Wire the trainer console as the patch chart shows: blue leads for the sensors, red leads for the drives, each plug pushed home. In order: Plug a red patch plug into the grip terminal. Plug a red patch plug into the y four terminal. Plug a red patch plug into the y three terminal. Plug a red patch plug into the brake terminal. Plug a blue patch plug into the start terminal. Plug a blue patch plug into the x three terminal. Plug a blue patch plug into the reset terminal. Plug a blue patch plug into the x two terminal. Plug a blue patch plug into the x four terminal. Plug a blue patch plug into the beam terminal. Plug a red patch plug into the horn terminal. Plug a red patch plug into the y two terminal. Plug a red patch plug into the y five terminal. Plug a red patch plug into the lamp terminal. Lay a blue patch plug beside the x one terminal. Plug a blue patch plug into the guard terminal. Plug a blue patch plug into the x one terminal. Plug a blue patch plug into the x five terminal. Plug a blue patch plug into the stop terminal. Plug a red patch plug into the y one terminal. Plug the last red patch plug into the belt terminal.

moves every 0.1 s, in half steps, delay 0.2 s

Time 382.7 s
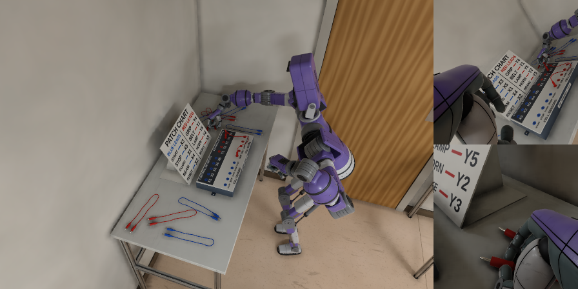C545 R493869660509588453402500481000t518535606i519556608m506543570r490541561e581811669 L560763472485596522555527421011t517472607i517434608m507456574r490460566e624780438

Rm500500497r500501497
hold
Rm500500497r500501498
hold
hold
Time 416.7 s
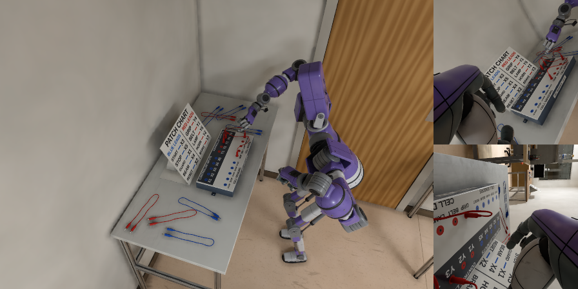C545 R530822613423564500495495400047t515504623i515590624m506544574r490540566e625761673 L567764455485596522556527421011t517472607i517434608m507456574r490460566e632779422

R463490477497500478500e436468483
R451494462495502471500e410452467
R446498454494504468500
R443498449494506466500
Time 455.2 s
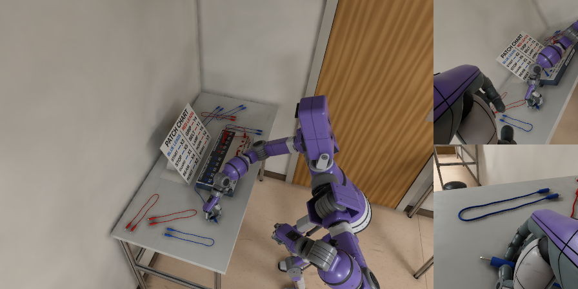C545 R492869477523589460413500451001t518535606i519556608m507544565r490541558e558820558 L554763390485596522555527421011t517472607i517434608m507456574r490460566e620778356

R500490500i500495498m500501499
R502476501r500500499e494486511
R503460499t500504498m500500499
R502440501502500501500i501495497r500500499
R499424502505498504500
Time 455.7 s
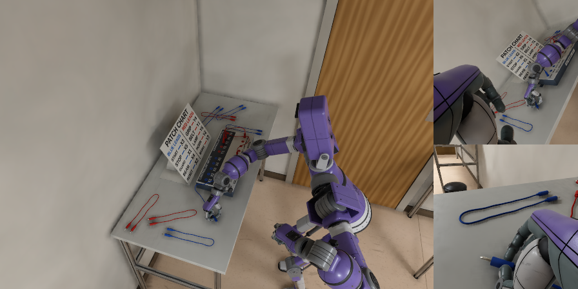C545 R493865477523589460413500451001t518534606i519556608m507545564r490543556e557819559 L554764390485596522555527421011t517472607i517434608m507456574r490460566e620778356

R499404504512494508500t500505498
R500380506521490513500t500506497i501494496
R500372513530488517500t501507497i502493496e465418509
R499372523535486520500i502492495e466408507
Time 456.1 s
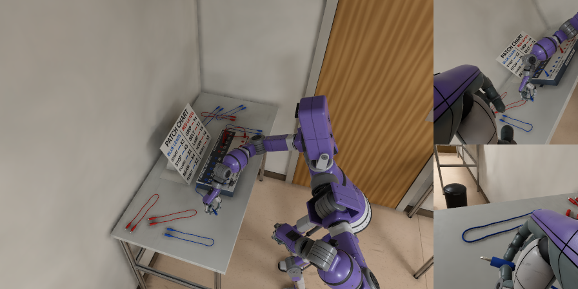C545 R493849478520592465414499449001t518535606i519556608m507545563r490543556e555812562 L554763390485596522555527421011t517472607i517434608m507456574r490460566e620779356

R496382537538484525500t501508496e475410511
R494388555540482531500t501509496i501491495
R496408575544482532500
R496428592545480536500
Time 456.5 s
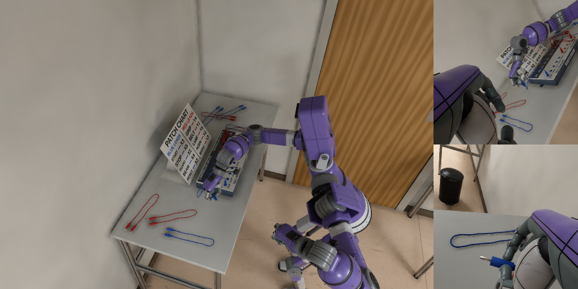C545 R492824484506599490420499440001t518535606i520556608m507545563r490543556e549795564 L554763390485596522555527421011t517472607i517434608m507456574r490460566e620779356

R498456607544480538500
R496480617543480540500
R495496621543480542500e560488579
R493502620540480543500
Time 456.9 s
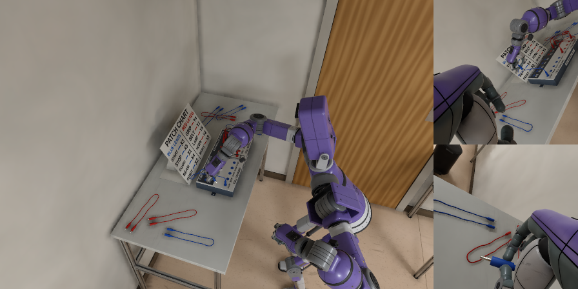C545 R490810505479596520429499430001t518535606i519556608m507545563r490543556e552783573 L554764390485596522555527421011t517472607i517434608m507456574r490460566e620779356

R492506622536482542500t501507496i501492495
R492514628535482541500t501507497i501493496m500500499
R492534624531482540500t500504498i500495497
R493552614525484538500m499500500
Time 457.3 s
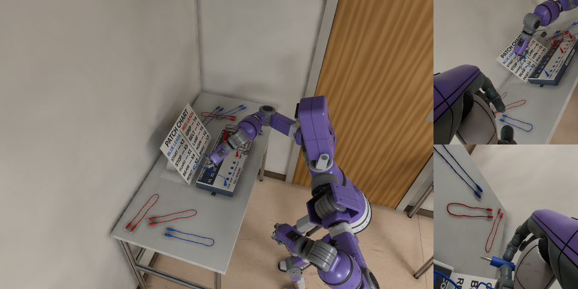C545 R487810531448576539439500421001t518535606i519556608m507545563r490543556e566783590 L554764390485596522555527421011t517472607i517434608m507456574r490460566e620779356

R494578597522486535500m500500501r500500501
R496602575519488530500
R498610544514492522500t500505498i501494497e536542506
R500600519508494513500t501506497e516540497
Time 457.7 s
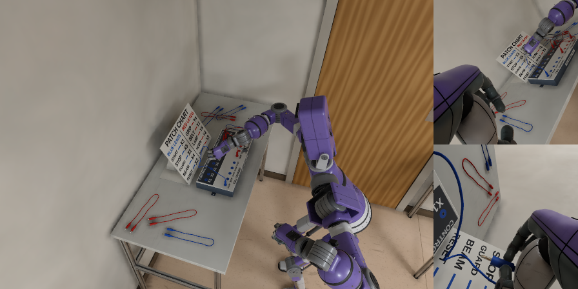C545 R485821553427552544448500414001t518534606i519556608m506545563r490543556e585788601 L554763390485596522555527421011t517472607i517434608m507456574r490460566e620779356

R501574504t501507497i502493496r500500499
R502554501t500506498m500500499
R500530500t500505498i501495497
Rt500504498m499500500
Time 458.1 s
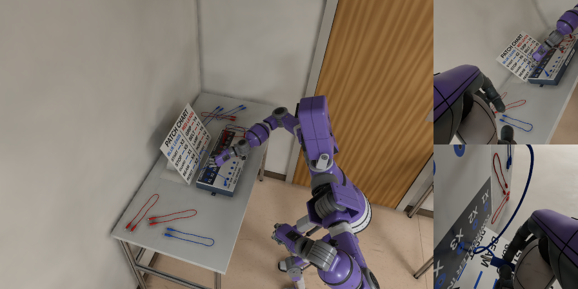C545 R485840557422544544451500413001t518534606i519556608m507545563r490543556e590796602 L554764390485596522555527421011t517472607i517434608m507456574r490460566e620779356

Rm500500501r500500501
hold
hold
hold
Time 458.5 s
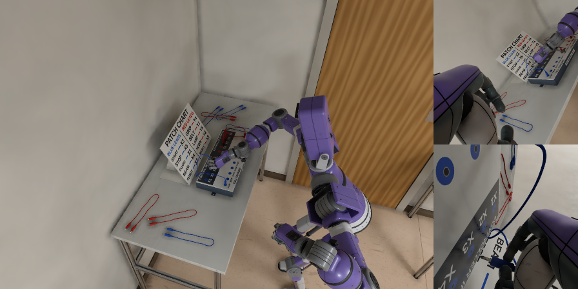C545 R485842557422544544451500413001t518534606i519555608m506545563r490543556e590798601 L554763390485596522555527421011t517472607i517434608m507456574r490460566e620779356

hold
hold
R501506498
R503510499
R503514499
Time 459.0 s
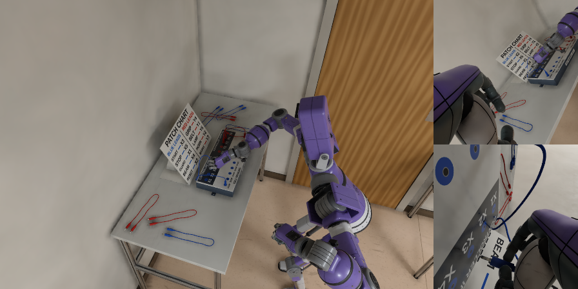C545 R485842557422544544451500413001t518534606i519556608m507545564r490543557e590798601 L554763390485596522555527421011t517472607i517434608m507456574r490460566e620779356

R503512499
R501512496
R501512498
R500512500
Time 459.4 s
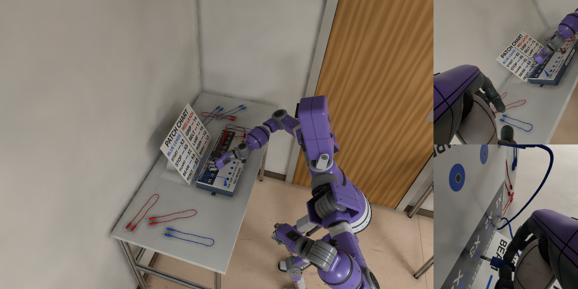C545 R485845557422544544451500413001t518534606i519556608m507545564r490543557e590799601 L554763390485596522555527421011t517472607i517434608m507456574r490460566e620779356

R502508501
R503506499
R505506497
hold
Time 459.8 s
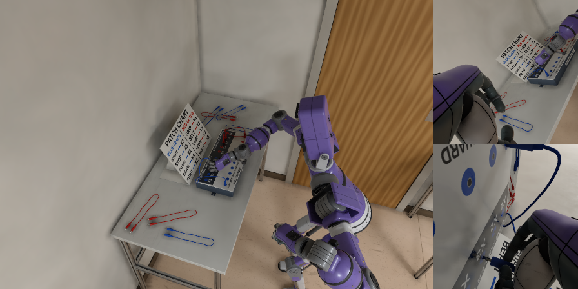C545 R485846556422544544451500413001t518534606i519556608m507545564r490543557e590800600 L554763390485596522555527421011t517472607i517434608m507456574r490460566e620779356

R503504499t501506498i501494497
Rt501507497
R500504500i501492496
Rt501508496m500500499r500500499
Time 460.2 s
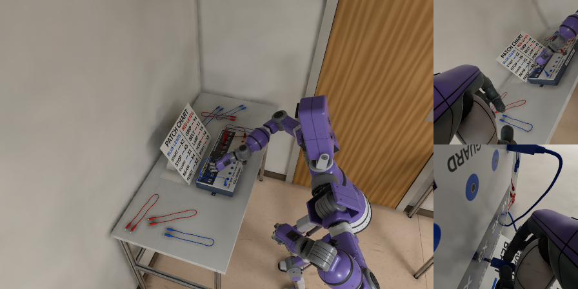C545 R486847556422544544451500413001t517534606i519556608m507545564r490543557e590801600 L554763390485596522555527421011t517472607i517434608m507456574r490460566e620779356

Rt502509496i502491495
Ri502490494
R499506502t502513493i503487491
R499512502t502517490i503483488
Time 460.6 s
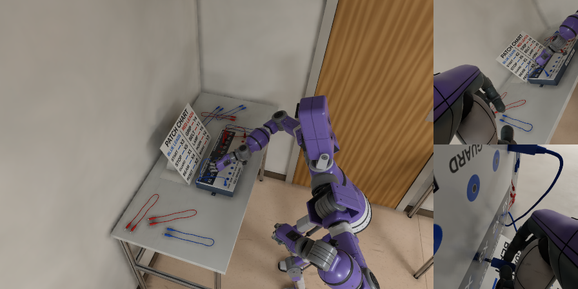C545 R486847556422544544451500413001t517535606i519556609m507545563r490543556e590801600 L554763390485596522555527421011t517472607i517434608m507456574r490460566e620779356

R500520500t503518490
R500522500i504483488
R500526500
R500528500
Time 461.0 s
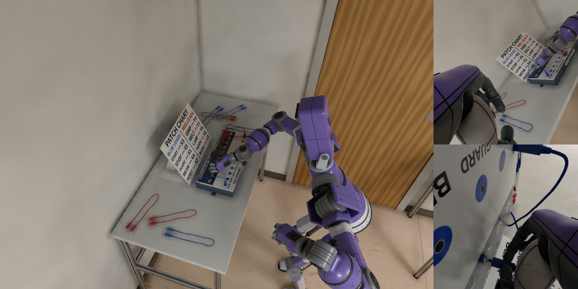C545 R486849556421543544451500413001t517535606i519556609m507545563r490543556e590802600 L554763390485596522555527421011t517472607i517434608m507456574r490460566e620779356

R500526500
hold
hold
hold
